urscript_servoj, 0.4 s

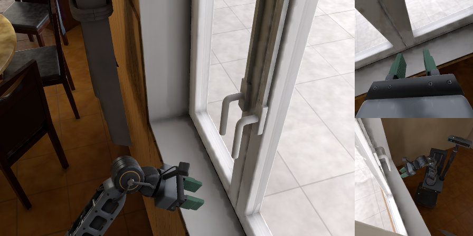R joints 19 11 42 -35 78 -148, 468 -248 1367, 44 -74 -52, -86 -51 0, 42. Torso joints 369. Camera -16 -461 2163, 62 34 -70, 47 -88 -1
servoj([0.3255, 0.1927, 0.7366, -0.6083, 1.3575, -2.5831])
rq_move(141)
set_torso([0.369])

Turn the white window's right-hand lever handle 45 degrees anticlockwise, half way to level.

servoj([0.3259, 0.2042, 0.7086, -0.6062, 1.3710, -2.5927])
set_torso([0.411])
